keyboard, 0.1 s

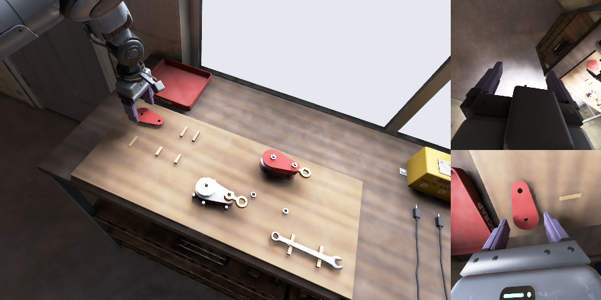R -203 577 543, 0 100 0, -38 0 -93, 72. L -654 283 581, 0 100 0, 100 0 5, 94. Camera 632, 7 82 57, 100 -9 0

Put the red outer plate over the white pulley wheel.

R> f6 x5
